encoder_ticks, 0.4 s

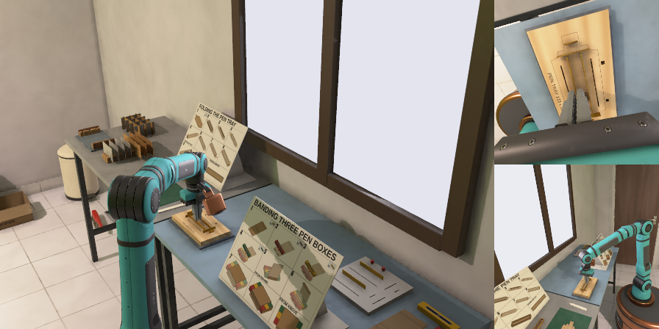R joints -59 3 107 0 70 135, 371 524 60, 0 0 -100, 97 25 0, 4. Base. Camera -23 -1205 1115, 29 85 -43, 94 -34 -2
1372,2081,3268,2045,2842,3585,4,0,0,2048

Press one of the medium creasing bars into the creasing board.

1460,2087,3214,2046,2889,3495,14,0,0,2048
